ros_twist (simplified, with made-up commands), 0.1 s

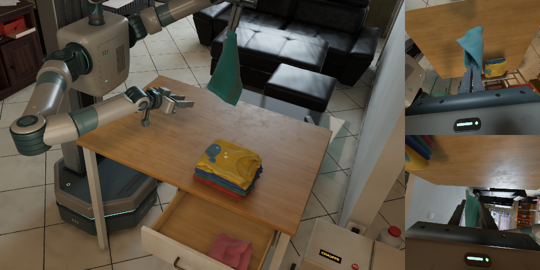R 532 -80 946, 28 87 -41, -95 31 0, 40. L 584 176 1145, 0 -42 -91, 100 1 0, 4. Base. Camera 1074 -1150 1728, -31 72 -62, 89 45 7

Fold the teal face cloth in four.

right_twist: {linear: {x: 0.000, y: 0.000, z: 0.000}, angular: {x: 0.00, y: 0.00, z: 0.00}}
right_gripper: {position: 0.040}
left_twist: {linear: {x: 0.000, y: 0.000, z: 0.000}, angular: {x: 0.00, y: 0.00, z: 0.00}}
left_gripper: {position: 0.006}
cmd_vel: {linear: {x: 0.000, y: 0.000}, angular: {z: 0.00}}
